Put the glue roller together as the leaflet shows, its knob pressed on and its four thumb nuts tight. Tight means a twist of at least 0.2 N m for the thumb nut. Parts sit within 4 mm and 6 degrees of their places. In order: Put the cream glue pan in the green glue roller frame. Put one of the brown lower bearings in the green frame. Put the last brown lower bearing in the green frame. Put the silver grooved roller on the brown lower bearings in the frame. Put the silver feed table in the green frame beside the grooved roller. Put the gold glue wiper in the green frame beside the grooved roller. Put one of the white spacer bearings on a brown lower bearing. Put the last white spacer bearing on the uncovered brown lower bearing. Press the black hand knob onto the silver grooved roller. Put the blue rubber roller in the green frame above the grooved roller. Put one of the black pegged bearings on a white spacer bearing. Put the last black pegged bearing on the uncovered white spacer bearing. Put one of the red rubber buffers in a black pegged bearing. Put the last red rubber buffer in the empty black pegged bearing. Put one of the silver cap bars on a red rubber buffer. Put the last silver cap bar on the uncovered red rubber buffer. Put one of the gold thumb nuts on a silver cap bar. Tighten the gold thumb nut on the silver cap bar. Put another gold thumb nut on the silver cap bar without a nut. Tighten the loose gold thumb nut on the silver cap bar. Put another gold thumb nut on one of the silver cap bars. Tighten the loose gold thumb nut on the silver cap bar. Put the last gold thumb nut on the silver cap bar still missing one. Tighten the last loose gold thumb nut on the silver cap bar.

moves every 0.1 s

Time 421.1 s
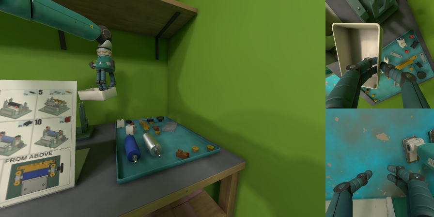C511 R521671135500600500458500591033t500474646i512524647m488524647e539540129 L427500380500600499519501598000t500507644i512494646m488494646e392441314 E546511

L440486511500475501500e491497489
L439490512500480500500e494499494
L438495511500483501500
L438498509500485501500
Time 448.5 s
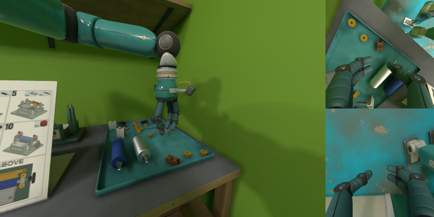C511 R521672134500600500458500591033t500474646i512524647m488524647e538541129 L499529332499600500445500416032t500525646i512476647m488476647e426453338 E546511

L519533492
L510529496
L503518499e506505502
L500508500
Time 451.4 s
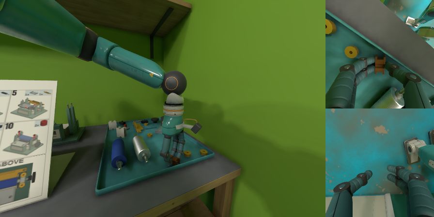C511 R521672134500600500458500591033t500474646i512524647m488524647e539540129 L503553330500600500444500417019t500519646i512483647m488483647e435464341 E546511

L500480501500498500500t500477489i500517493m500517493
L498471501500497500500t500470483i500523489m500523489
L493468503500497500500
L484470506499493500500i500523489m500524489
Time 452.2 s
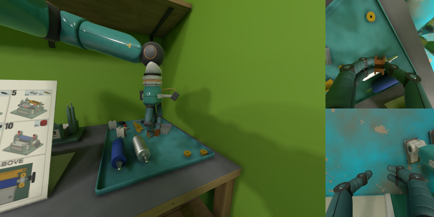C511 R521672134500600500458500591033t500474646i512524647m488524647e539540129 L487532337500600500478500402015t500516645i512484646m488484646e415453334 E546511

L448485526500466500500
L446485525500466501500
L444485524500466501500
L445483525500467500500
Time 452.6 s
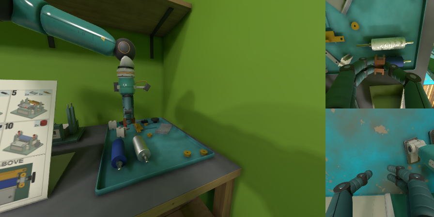C511 R521672135500600500458500591033t500474646i512524647m488524647e539540129 L460525349500600500535500406015t500516645i512484646m488484646e397446321 E546511

L446481526500467501500e472491471
L446481525500467501500e477494474
L446481524500467501500e480495476
L445481523500466501500
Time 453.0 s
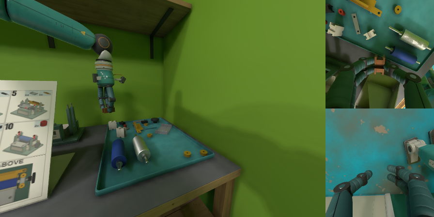C511 R522672135500600500458500591033t500474646i512524647m488524647e538541129 L439518358500600499572500431015t500516644i512484646m488484646e386443309 E546511

L446482522500466501500
L452485519500464501500
L459486517501462501500
L456488518501467501500
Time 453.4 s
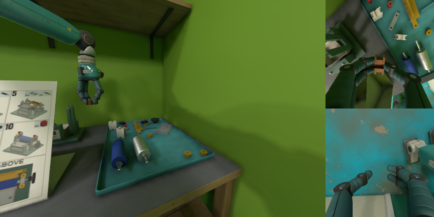C511 R521672134500600500458500591033t500474646i512524647m488524647e538541129 L416510368500600499599500485015t500516644i512484646m488484646e383440303 E546511

L449489520500474501500e497501496
L443492523500476501500e500503501
L443495524500476500500e504503507
L448498522501475501500e506503511
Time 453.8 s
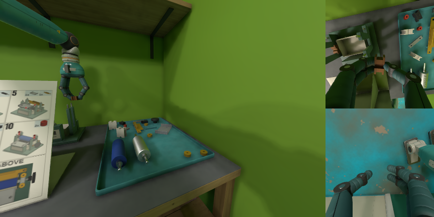C511 R521672134500600500458500591033t500474646i512524647m488524647e538541129 L394507376500600499598500518015t500516644i512484646m488484646e383441304 E546511

L456499518501475501500e507504513
L470503512500483501500
L484507507500492501500
L494505503
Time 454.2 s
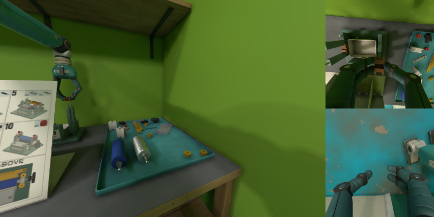C511 R521672134500600500458500591033t500474646i512524647m488524647e538541129 L380509382500600499590501544015t500516644i512484646m488484646e386443308 E546511

hold
hold
hold
hold
L501500500
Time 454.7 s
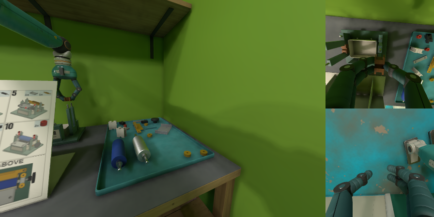C511 R521672134500600500458500591033t500474646i512524647m488524647e538541129 L380509382499600499590501543015t500516644i512484646m488484646e386443308 E546511

hold
hold
Lt500473486i500524489
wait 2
L501506499500499502500
L501513499499499503500
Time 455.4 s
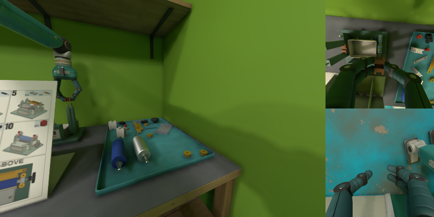C511 R521672135500600500458500591033t500474646i512524647m488524647e538541129 L380510382498600499590502544015t500516645i512484646m488484646e386443308 E546511

L500516499
L500515500
L500509500
hold
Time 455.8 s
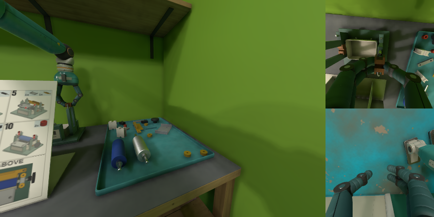C511 R521672134500600500458500591033t500474646i512524647m488524647e538541129 L380516382497600498590504544015t500516645i512484646m488484646e386443310 E546511

hold
hold
L500502500
L499505500
L500508500
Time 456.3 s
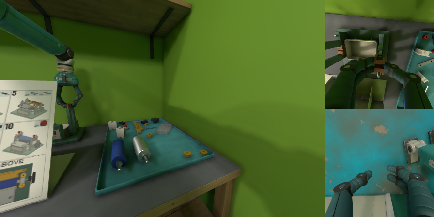C511 R521672135500600500458500591033t500474646i512524647m488524647e538541129 L380517382497600498590504544015t500516645i512484646m488484646e387443310 E546511

L500510500
L500516499
L500523499
L500527501500500501500
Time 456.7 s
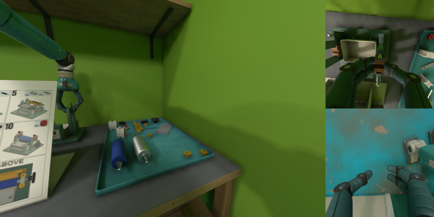C511 R521672134500600500458500591033t500474646i512524647m488524647e538541129 L380524381497600498590504544015t500516645i512484646m488484646e387444311 E546511

L501528502
L501527502
L500524502
L500518502
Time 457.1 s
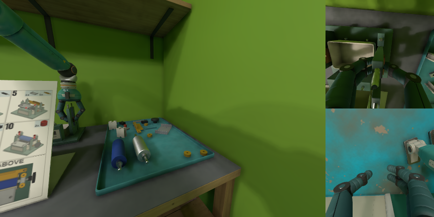C511 R521672135500600500458500591033t500474646i512524647m488524647e538541129 L380536382496600498590505544015t500516644i512484646m488484646e390447316 E546511

L500512502
hold
L500501502
hold
L500500502
Lt500480491i500519492m500519492
Lt500493498i500507498m500507498
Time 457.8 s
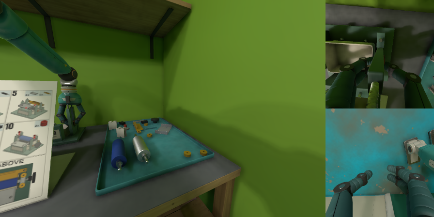C511 R521672135500600500458500591033t500474646i512524647m488524647e538541130 L380539382496600498590505544015t500516645i512484646m488484646e391448317 E546511

Lt500501500i500499500m500499500
L500500502t500502500i500498500m500498500
Lt500503500i500497500m500497500
Lt500504500i500497500m500497500
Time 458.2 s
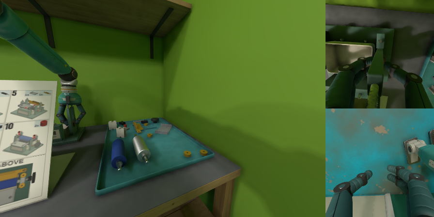C511 R521672134500600500458500591033t500474646i512524647m488524647e538541129 L380539382496600498590505544021t500519645i512481647m488481647e391448317 E546511

Lt500505500i500495500m500495500
Li500496500m500496500
Lt500503500i500498500m500498500
hold
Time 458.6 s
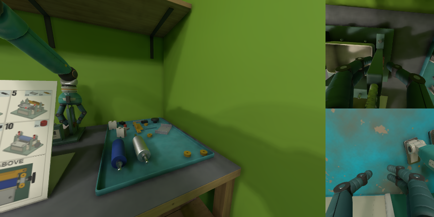C511 R521672135500600500458500591033t500474646i512524647m488524647e538541129 L380539382496600498590505544031t500524645i512477647m488477647e391448317 E546511

hold
hold
L500498500
L500490500
L500481500
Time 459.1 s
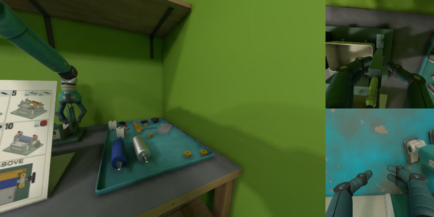C511 R521672134500600500458500591033t500474646i512524647m488524647e538541129 L380536382496600498590505544031t500525645i512477647m488477647e391447316 E546511

L500476500
L500475500
L499474500
L500473500e493498491
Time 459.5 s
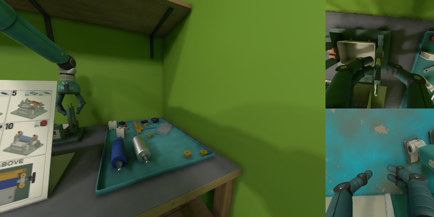C511 R521672134500600500458500591033t500474646i512524647m488524647e538541129 L380525382496600498590505544031t500525645i512477647m488477647e389445313 E546511

L501473499
L504473497
L510470494
L519467492500500499500
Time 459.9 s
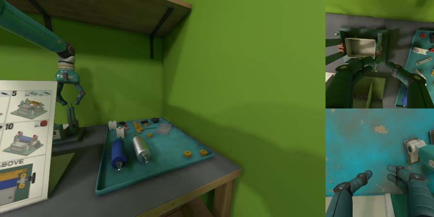C511 R521672134500600500458500591033t500474646i512524647m488524647e538541129 L384512381496600499590504544031t500525645i512477647m488477647e386443308 E546511

L531467487
L544468482
L552472478
L556477476500501499500e496498492
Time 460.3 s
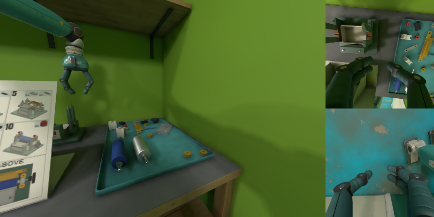C511 R521672135500600500458500591033t500474646i512524647m488524647e538541129 L403499373496600499590504544031t500525645i512477647m488477647e383439303 E546511

L559489476e499501498
L561502478e503502506
L560516478
L558525478500501498500
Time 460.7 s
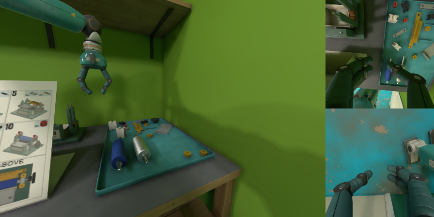C511 R522672135500600500458500591033t500474646i512524647m488524647e538541129 L429502363497600500590503543031t500525645i512477647m488477647e384440304 E546511

L555529478
L553529479
L552531480500500498500
L552532479500501498500
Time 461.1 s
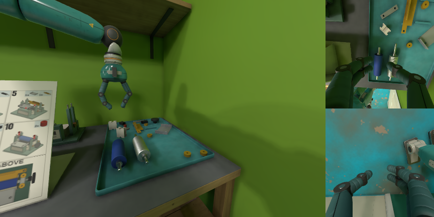C511 R521672134500600500458500591033t500474646i512524647m488524647e538541129 L452515354499600500591501542031t500525645i512477647m488477647e390442313 E546511

L552532477
L551532476
L541537481500500499500
L528541488
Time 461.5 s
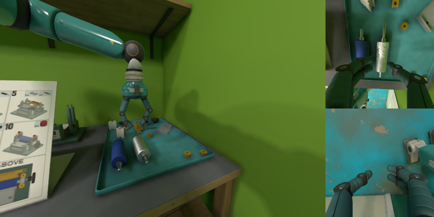C511 R521672135500600500458500591033t500474646i512524647m488524647e538541129 L472530345499600500591501542031t500525645i512477647m488477647e402449326 E546511

L514536494
L504527499
L500514500
hold
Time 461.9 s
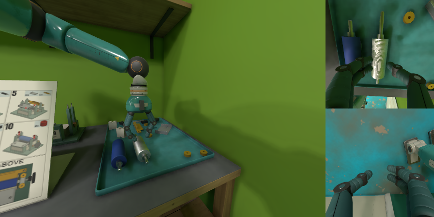C511 R522672135500600500458500591033t500474646i512524647m488524647e538541129 L475540344500600500591500542031t500525645i512477647m488477647e407454330 E546511

hold
hold
L499508501500501500500t500508501i500492500m500492500
L499515501500502500500t500512501i500488500m500488500e504501502
L499519501t500510500
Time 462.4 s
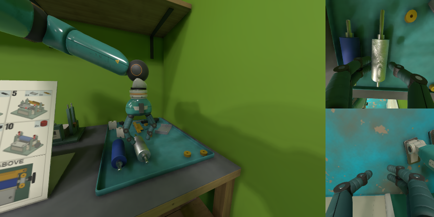C511 R521672134500600500458500591033t500474646i512524647m488524647e538541129 L474543344500600500591501540043t500531646i512471647m488471647e408454331 E546511

L499518502501501499500
L498516501
L499512500t500501500
L500506500
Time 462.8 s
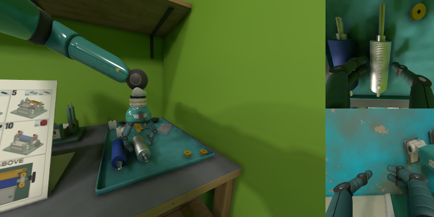C511 R522671135500600500458500591033t500474646i512524647m488524647e539540129 L474549345500600501592499540054t500536646i512465647m488465647e409456332 E546511

hold
hold
Lt500496500i500504500m500505500
Lt500495500i500505500
Lt500495500i500505500m500505500
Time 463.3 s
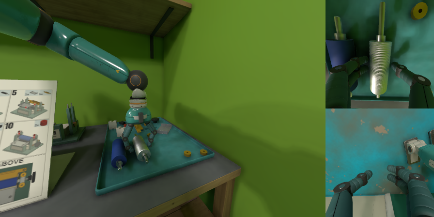C511 R521671135500600500458500591033t500474646i512524647m488524647e539540129 L474550345500600501592499540049t500534646i512467647m488468647e409456332 E546511

Lt500495500i500505500m500506500
Lt500495500i500506500m500506500
Lt500494500i500506500m500506500
Lt500494499i500504499m500505499
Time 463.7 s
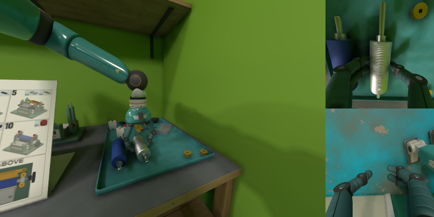C511 R521671135500600500458500591033t500474646i512524647m488524647e539540129 L474550345500600501592499540041t500529646i512472647m488472647e409456332 E546511

Lt500483494i500513496m500514496
Lt500472488i500522492m500522492
Lt500469487i500524492m500525491
L500498500t500469487i500525492m500526491
L500488501
L499477501500501500500
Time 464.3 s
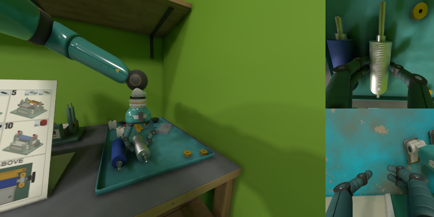C511 R521671134500600500458500591033t500474646i512524647m488524647e539540129 L474549345500600501592500540037t500527645i512473647m488473647e408455332 E546511

L497468501
L492463501500502500500
L483465504500508500500
L472470509500514500500
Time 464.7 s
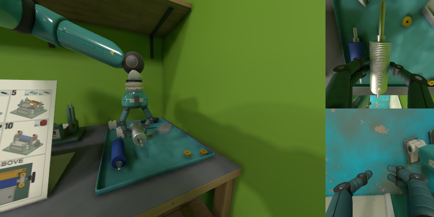C511 R522671135500600500458500591033t500474646i512524647m488524647e539540129 L470535346500600501594499534037t500527645i512473647m488473647e402449326 E546511

L459474514499519501500
L450475516499522501500
L445475515500523500500
L442475513500523500500
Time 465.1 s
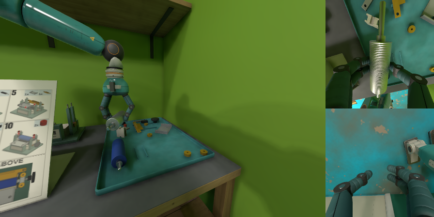C511 R521671134500600500458500591033t500474646i512524647m488524647e539540129 L449524352500600500600500504037t500527645i512473647m488473647e390441313 E546511

L442475512500524500500e476489465
L442475513500524500500e480494469
L441475515500524500500e484496473
L440477515499524501500e489498479
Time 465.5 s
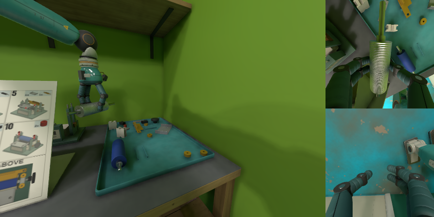C511 R521672134500600500458500591033t500474646i512524647m488524647e538541129 L423514358501600500595499469037t500527645i512473647m488473647e381438298 E546511

L441478516500525501500e492500484
L442480517500526501500e494502490
L442481516500526500500
L441483515500526500500
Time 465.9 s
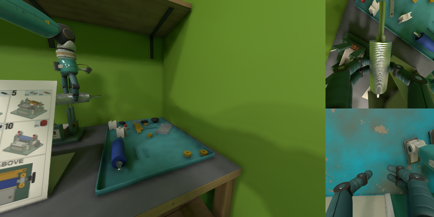C511 R522672135500600500458500591033t500474646i512524647m488524647e539541129 L398506365501600499577499436037t500527645i512473647m488473647e378439293 E546511

L440490513500523501500
L442495514500520501500
L447498513500519501500
L455500511500518501500e503510514
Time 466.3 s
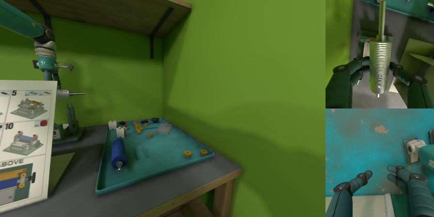C511 R521672134500600500458500591033t500474646i512524647m488524647e539541129 L372504370501600499553498415037t500527645i512473647m488473647e379441297 E546511

L470505508501512501500
L484509505501506501500
L494507502
L499501501
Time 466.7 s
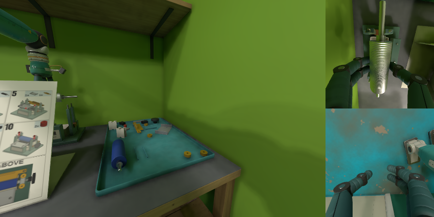C511 R521672134500600500458500591033t500474646i512524647m488524647e538541129 L363507373500600499543499410037t500527645i512473647m488473647e380444300 E546511

hold
hold
L500505501
L499513502500500501500
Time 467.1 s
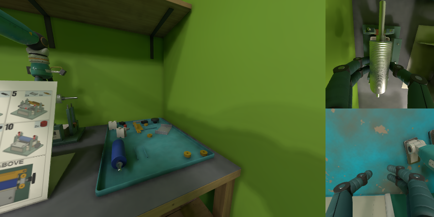C511 R521672134500600500458500591033t500474646i512524647m488524647e538541130 L363509373500600499543499410037t500527645i512473647m488473647e380444301 E546511

L499521503
L499527502500500501500
L500531501
L501533500
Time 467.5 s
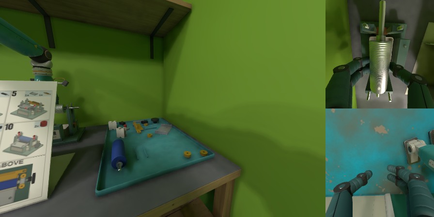C511 R521672134500600500458500591033t500474646i512524647m488524647e538541129 L363523374499600499543500410037t500527645i512473647m488473647e381446303 E546511

L502531499
L502527499
L501520500e503506507
L500514500e502506506
